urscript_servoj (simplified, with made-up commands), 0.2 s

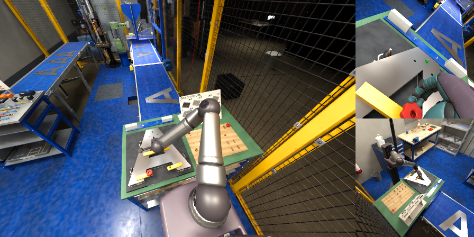R joints 23 72 53 116 45 -55 -66, 498 158 94, 0 1 -100, 100 4 0, 33, tips 14 21 124, 24 69 125, 7 70 125, -10 43 56, -22 42 51. Torso joints 859. Base. Camera 18 130 896, 66 -20 -72, -29 -96 0
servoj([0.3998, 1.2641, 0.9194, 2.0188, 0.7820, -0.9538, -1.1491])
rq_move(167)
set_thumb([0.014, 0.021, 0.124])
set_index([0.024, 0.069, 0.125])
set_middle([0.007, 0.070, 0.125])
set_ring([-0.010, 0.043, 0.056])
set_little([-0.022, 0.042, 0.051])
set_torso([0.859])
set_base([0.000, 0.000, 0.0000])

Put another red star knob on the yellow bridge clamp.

servoj([0.2474, 1.3588, 1.0041, 1.8886, 1.0732, -1.3943, -0.7699])
rq_move(208)
set_thumb([0.018, 0.057, 0.111])
set_index([0.021, 0.052, 0.120])
set_middle([0.005, 0.054, 0.119])
set_little([-0.021, 0.041, 0.051])
set_base([0.000, 0.000, -0.0002])
